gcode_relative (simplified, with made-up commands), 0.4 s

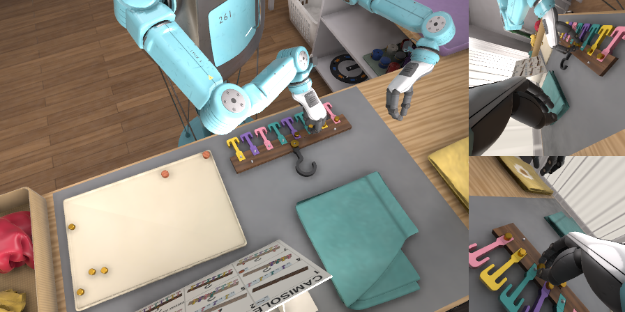R 439 -17 46, 0 0 -100, 95 -31 0, 7, tips 15 35 124, 24 58 125, 6 55 125. L 635 96 147, 44 -26 -86, 34 93 -10, 10, tips 15 -34 124, 21 -59 125, 4 -59 125. Base. Camera 651 -587 880, -34 35 -87, 77 63 -5

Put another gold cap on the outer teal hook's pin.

T1 G91 G1 X0.8 Y4.1 Z-3.9 A0.0 B0.0 C0.0 S0.0
T2 G91 G1 X0.0 Y0.0 Z0.0 A0.0 B0.0 C0.0 S10.5
